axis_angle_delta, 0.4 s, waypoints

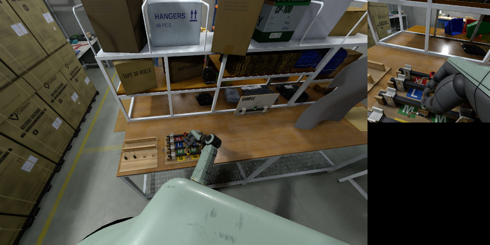R 213 -549 119, 44 20 -87, 42 -91 0, 0, tips 19 41 148, 22 66 150, 8 54 76, -13 52 67. Base. Head -69 49. Camera 58 -74 911, 24 -61 -75, -93 -36 0

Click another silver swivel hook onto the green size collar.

position: 0.1 0.1 -0.9; rotation: -0.21 0.24 -0.95 1.0; gripper: 0.0; thumb: 0.3 1.2 -0.4; index: 0.2 -1.2 -0.4; middle: 0.0 -0.1 0.0; ring: 0.0 0.0 0.0
base: 0.0 0.0 0.0
